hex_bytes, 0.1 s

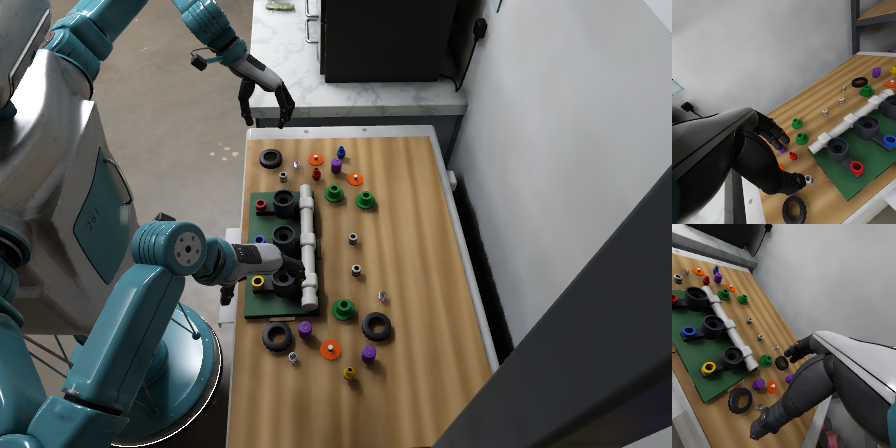R -98 693 386, 0 100 0, 91 0 41, 96, tips 16 -12 123, 21 106 124, 4 106 126. L -125 693 787, 0 97 -26, -100 0 2, 50, tips 15 -14 124, 21 -79 126, 4 -79 125. Base. Camera 900, 3 80 60, 100 -3 0

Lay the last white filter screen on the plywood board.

done
